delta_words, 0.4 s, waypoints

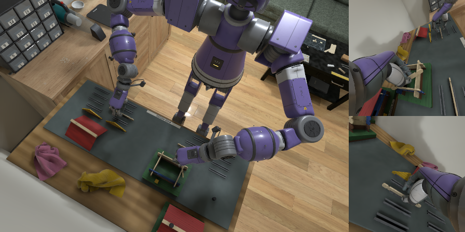R -174 928 498, -3 100 -6, -45 -7 -89, 13, tips 15 33 125, 23 61 126, 7 60 125, -10 40 66. L 119 816 229, -7 100 0, 99 6 8, 0, tips 15 -40 124, 24 -54 125, 6 -54 125, -10 -42 56. Base. Camera 970, 9 88 46, 99 -11 0

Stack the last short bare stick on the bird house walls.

R right 0 tipaway 0 open 1t500500500i500500500m500500500r500500500 L left 81 up 5 away 8 cw 25 tipleft 1t501488496i498506497m499506497r500501501 B500500500
